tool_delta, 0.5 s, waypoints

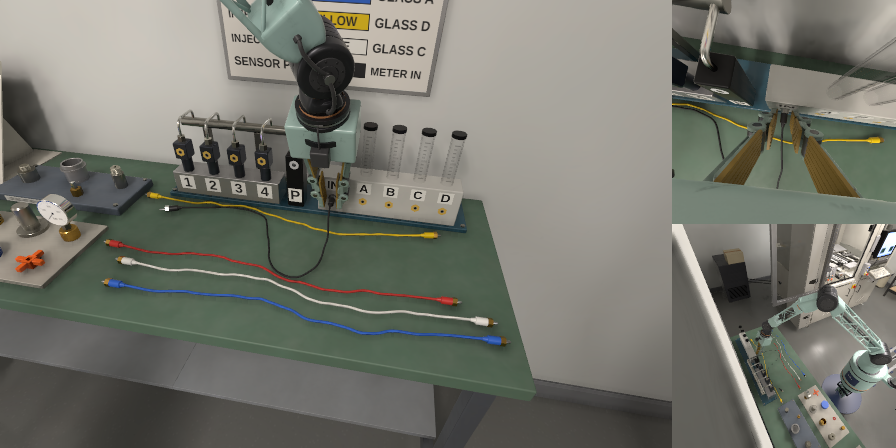R 4 438 661, 7 93 36, 99 -2 -16, 26. Base. Camera 508, 2 61 79, 100 -3 0

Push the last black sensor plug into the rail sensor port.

R502480464506497486500 B500500500
